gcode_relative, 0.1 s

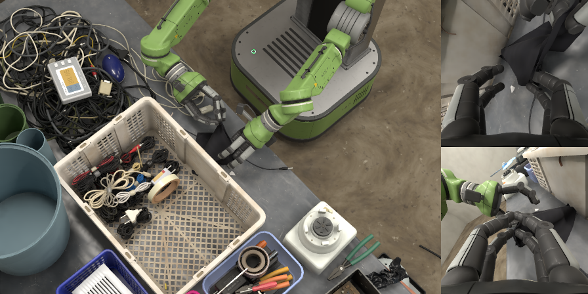R 580 171 86, -5 97 -24, 87 -8 -49, 0, tips 18 -5 147, 18 5 148, -18 7 149, -18 -7 149. L 613 259 40, 70 -21 -69, -70 -39 -60, 36, tips 18 26 147, 18 -26 146, -18 -26 147, -18 31 148. Camera 1145 805 1795, -28 -30 -91, -75 66 1

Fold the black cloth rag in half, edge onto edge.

T1 G91 G1 X0.1 Y-0.8 Z-0.8 A-0.8 B-2.4 C-0.4 S0.0
T2 G91 G1 X0.9 Y1.1 Z-0.3 A-0.8 B0.6 C-1.6 S35.5
T2 M100 (ring) 0.0 -1.0 -0.5
